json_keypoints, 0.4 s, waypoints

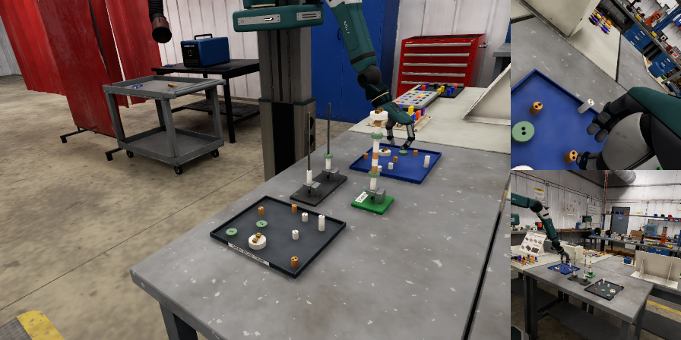R 183 623 70, 0 0 -100, 21 98 0, 24, tips 15 28 124, 21 67 125, 4 68 125. Base. Camera 1249 908 473, -69 -59 -42, -62 78 -8
{"arm": {"points": [181.9, 622.2, 190.1, 177.8, 600.8, 70.1, 187.2, 644.3, 70.2], "thumb": [15.3, 28.2, 123.7], "index": [21.0, 67.3, 124.6], "middle": [4.3, 68.0, 125.2]}, "base": [0.0, 0.0, 0.000]}

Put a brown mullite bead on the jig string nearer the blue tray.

{"arm": {"points": [183.5, 620.7, 163.1, 179.7, 601.1, 43.0, 188.3, 641.2, 43.1], "thumb": [15.4, 30.0, 124.2], "index": [21.0, 66.3, 124.9], "middle": [4.3, 65.8, 125.1]}, "base": [-0.5, 0.0, 0.000]}
